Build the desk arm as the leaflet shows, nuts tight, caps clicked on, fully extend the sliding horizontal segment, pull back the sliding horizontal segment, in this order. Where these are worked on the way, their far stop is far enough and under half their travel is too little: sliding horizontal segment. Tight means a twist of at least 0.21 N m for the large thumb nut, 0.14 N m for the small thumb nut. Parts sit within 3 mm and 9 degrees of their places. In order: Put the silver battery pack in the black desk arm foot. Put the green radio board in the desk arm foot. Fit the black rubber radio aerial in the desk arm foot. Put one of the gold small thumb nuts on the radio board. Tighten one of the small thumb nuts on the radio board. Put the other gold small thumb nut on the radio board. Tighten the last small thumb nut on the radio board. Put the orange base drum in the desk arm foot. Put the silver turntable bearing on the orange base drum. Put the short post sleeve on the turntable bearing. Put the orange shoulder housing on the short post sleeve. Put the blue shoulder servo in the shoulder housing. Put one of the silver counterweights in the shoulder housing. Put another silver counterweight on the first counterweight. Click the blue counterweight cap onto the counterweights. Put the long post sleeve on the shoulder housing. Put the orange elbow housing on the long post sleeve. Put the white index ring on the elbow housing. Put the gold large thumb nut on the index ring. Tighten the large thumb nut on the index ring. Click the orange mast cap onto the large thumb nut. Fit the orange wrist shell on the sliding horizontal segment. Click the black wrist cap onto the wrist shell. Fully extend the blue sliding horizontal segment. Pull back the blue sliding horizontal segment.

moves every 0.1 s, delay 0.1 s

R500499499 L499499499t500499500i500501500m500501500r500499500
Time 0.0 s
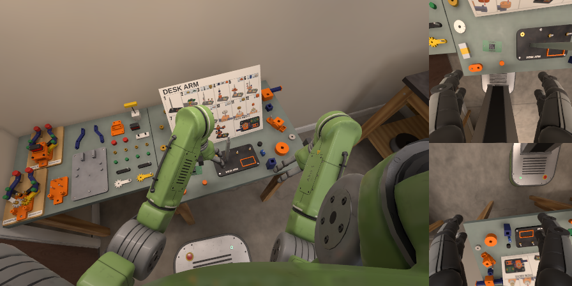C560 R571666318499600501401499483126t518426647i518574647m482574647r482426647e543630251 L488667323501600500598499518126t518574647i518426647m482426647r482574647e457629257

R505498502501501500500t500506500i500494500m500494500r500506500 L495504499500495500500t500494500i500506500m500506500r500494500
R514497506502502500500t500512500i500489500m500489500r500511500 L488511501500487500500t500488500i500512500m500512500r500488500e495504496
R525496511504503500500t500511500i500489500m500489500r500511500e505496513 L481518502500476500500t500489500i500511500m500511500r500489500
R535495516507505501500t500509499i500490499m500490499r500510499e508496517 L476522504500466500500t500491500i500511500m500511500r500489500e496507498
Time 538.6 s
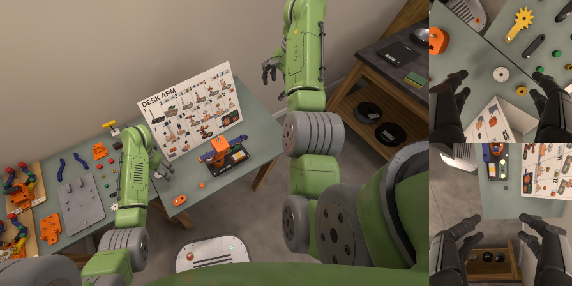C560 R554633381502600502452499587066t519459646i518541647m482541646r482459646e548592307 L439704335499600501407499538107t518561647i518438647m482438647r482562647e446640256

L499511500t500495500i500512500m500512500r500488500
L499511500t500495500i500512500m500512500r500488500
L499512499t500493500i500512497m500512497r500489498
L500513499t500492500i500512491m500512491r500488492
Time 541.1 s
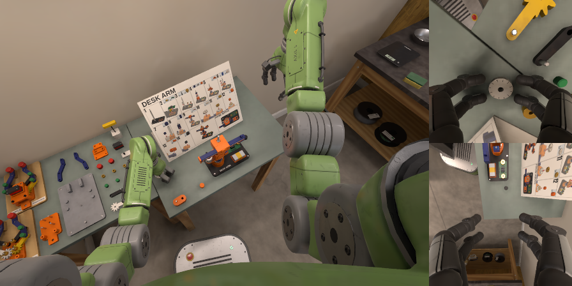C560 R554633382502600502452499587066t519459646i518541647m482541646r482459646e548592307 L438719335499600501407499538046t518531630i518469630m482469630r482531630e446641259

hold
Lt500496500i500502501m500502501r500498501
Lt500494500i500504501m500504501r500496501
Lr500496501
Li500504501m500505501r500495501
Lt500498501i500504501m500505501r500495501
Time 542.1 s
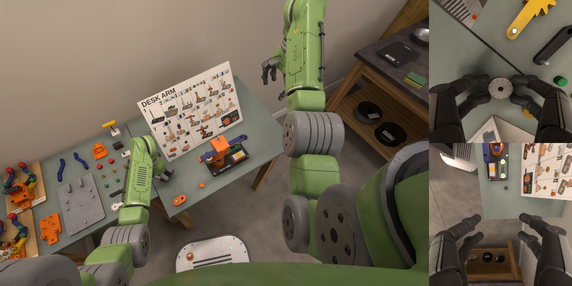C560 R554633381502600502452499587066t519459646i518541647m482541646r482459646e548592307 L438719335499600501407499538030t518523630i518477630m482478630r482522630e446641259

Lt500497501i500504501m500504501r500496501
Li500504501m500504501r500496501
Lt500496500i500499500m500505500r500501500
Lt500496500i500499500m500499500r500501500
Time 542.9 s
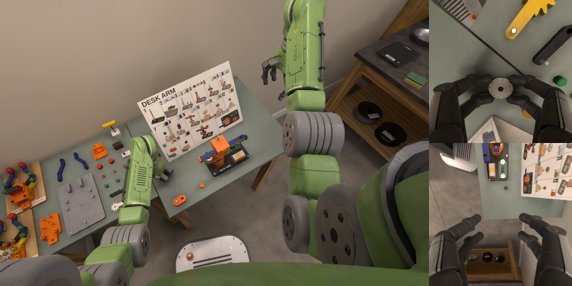C560 R554633381502600502452499587066t519459646i518541647m482541646r482459646e548592307 L438719335499600501407499538024t519520630i518480630m482482630r482518630e446641258

L502489497
L505474498500499500500i500514494m500513494r500486493
L511459502500497500500
L519453503500495500500
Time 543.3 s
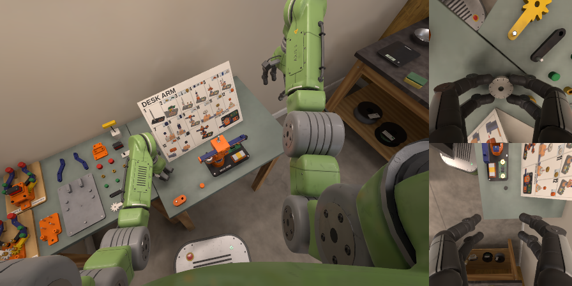C560 R554633381502600502452499587066t519459646i518541647m482541646r482459646e549592307 L441710335499600501407498536023t519520631i518481630m482483630r482518630e447641256

L526448505500492500500
L529446506499490500500
L531446506499489499500
L531445506499489499500
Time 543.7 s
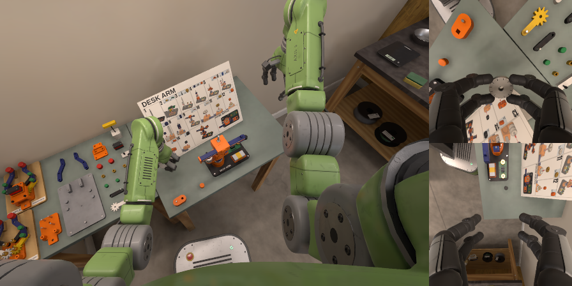C560 R554633381502600502452499587066t519459646i518541647m482541646r482459646e548592307 L452689338498600501403498524023t519520631i518481630m482483630r482518630e449637260

L532444506499488499500
L534444506499487499500
L541449508499487499500
L548456509499488500500
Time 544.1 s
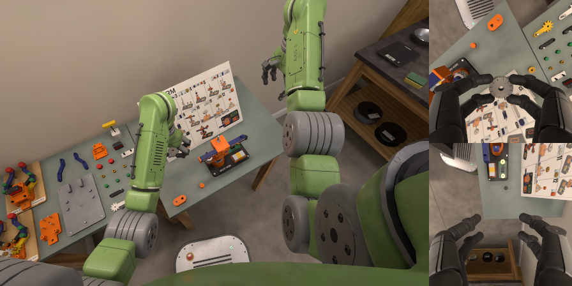C560 R554633381502600502452499587066t519459646i518541647m482541646r482459646e548592307 L466667340499600501400499507024t519520631i518481631m482483630r482518630e454629267

L554468511499489500500
L557479512500489499500
L558490512500490499500
L555497511500492499500
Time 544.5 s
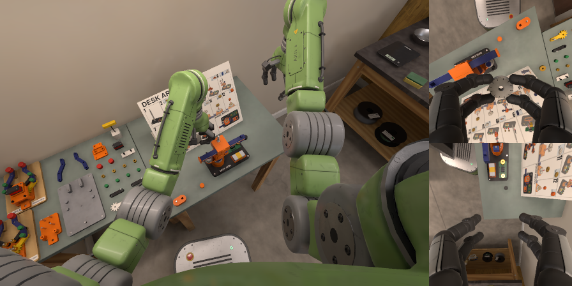C560 R554633381502600502452499587066t519459646i518541647m482541646r482459646e548592307 L488658345499600500400499491024t519520631i518481631m482483630r482518630e464622277

L543504508500495499500
L530508505
L514506502501499499500
hold
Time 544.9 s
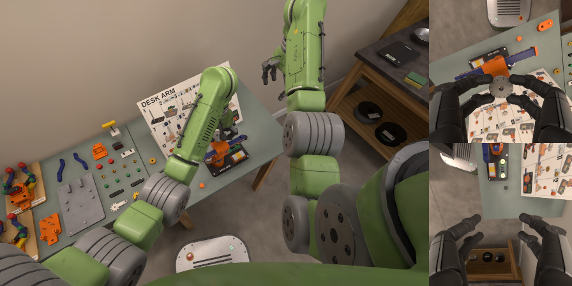C560 R553633381502600502452499587066t519459646i518541647m482541646r482459646e548592306 L502660348498600499401498486024t519520631i518481631m482483630r482518630e470623282

L499499498
hold
hold
L499500499
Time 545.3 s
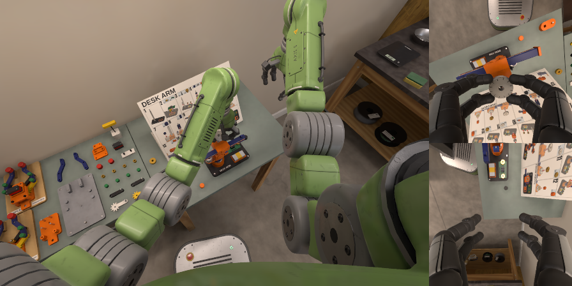C560 R554633381502600502452499587066t519459646i518541647m482541646r482459646e548592307 L502660348499600500401499486024t519520631i518481631m482483630r482518630e471623282

hold
hold
hold
hold
hold
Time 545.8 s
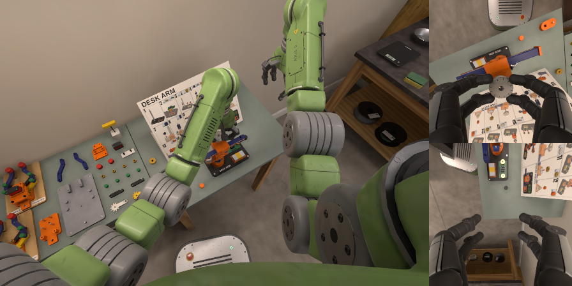C560 R554633381502600502452499587066t519459646i518541647m482541646r482459646e548592306 L502660348499600500401499486024t519520631i518481631m482483630r482518630e470623282

hold
L499499498
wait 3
L498500500
L498501502
L499502502499500500500
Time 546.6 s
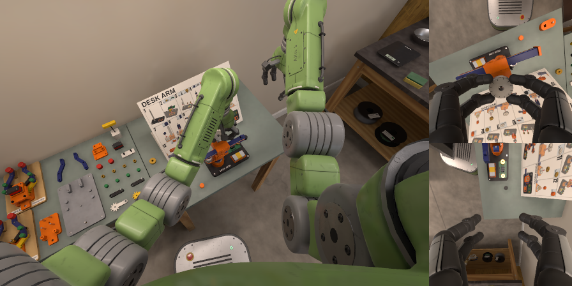C560 R554633381502600502452499587066t519459646i518541647m482541646r482459646e548592307 L502661349499600500401499486024t519520631i518481631m482483630r482518630e470623282

L499504500i500514492
L499505499
L499505498
L499505498
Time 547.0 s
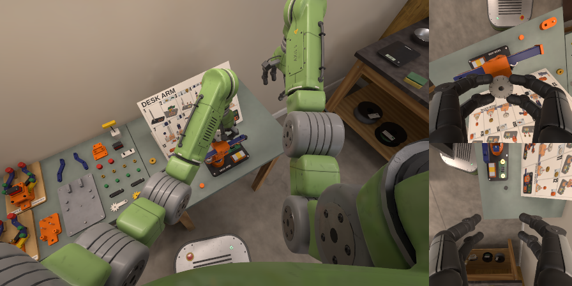C560 R554633381502600502452499587066t519459646i518541647m482541646r482459646e548592306 L502663349499600499401499486024t519520631i518481630m482483630r482518630e470624283

L499505498
L499505498
L499505498
L499505498
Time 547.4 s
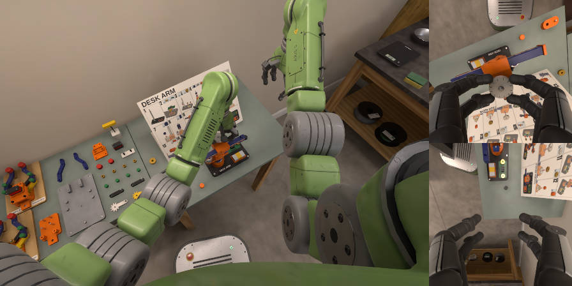C560 R554633381502600502452499587066t519459646i518541647m482541646r482459646e548592306 L502665349499600499401499486024t519520631i518481630m482483630r482518630e470625282

L499505498
L499505498
L499505498
L500504498
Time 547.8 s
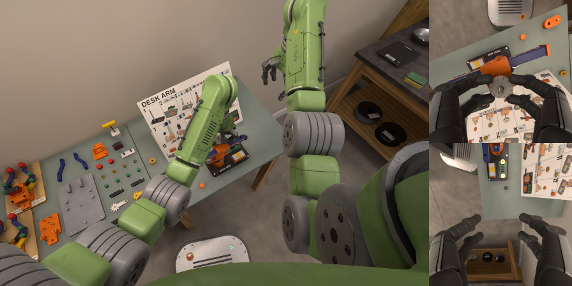C560 R554633381502600502452499587066t519459646i518541647m482541646r482459646e548592306 L502668349499600499401499486024t519520631i518481630m482483630r482518630e470626282

L500504498
L499505498
L499506498
L499504498
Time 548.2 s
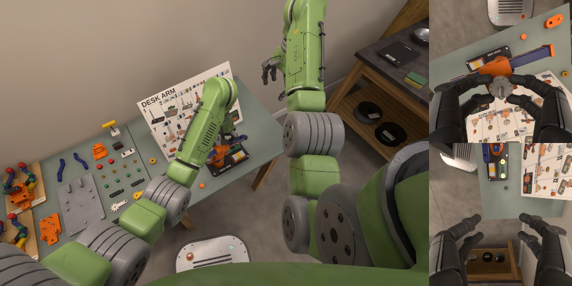C560 R554633381502600502452499587066t519459646i518541647m482541646r482459646e548592306 L502670349499600499401499486024t519520631i518481630m482483630r482518630e470627282

hold
L499502498
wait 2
L499501498t500496497i500508496m500506497r500493497
L499500498t500500501i500501500m500501500r500499500
Lt500501500i500499500m500499500r500501500
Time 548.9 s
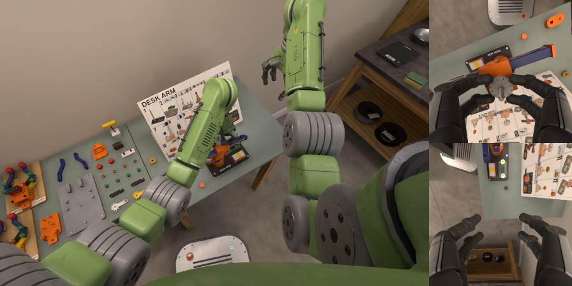C560 R554633381502600502452499587066t519459646i518541647m482541646r482459646e548592307 L502670349499600499401499486024t519521631i518481631m482483630r482518631e470627282

Lt500502500i500498500m500498500r500502500
Lt500503500i500497500m500497500r500503500
Lt500504500i500496500m500496500r500503500
L499500498t500507501i500493500m500490501r500507500
Lt500507501i500492500m500490501
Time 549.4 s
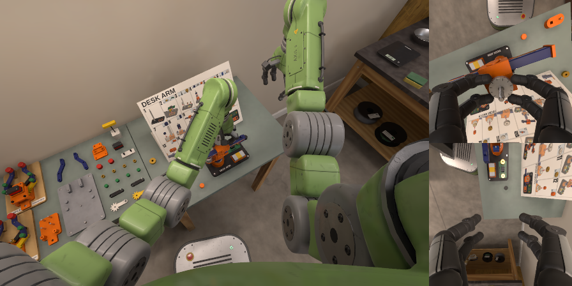C560 R554633381502600502452499587066t519459646i518541647m482541646r482459646e548592307 L502670349499600499401499486030t519524630i518478630m482480630r482521631e470627282

Li500493500m500490501r500504500
Li500498500
Lt500499500i500501501m500497501
Lt500497499m500502500
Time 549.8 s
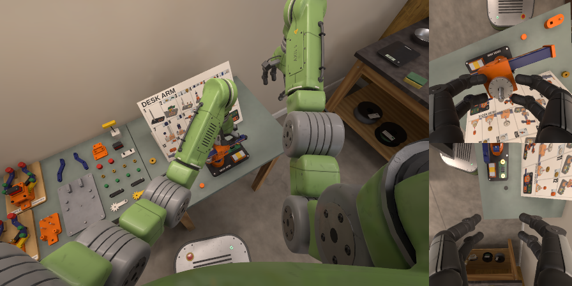C560 R554633381502600502452499587066t519459646i518541647m482541646r482459646e548592307 L502670349499600499401499486042t519530631i518472630m482470631r482526631e470627282

Lm500504500
Li500501501
Li500501500m500501499r500499499
Lt500497499i500504499m500503499r500495499
Lt500495498i500507497m500506497r500492497
